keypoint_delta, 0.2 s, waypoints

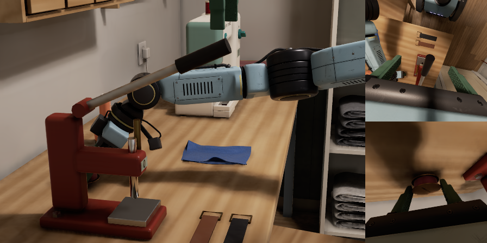R -209 411 1061, -61 79 -6, 10 0 -100, 63. L 64 79 843, 0 100 0, -25 0 -97, 110. Camera 448, 0 28 96, 100 2 0

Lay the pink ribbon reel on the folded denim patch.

R579463572487498443534497464 L500500500
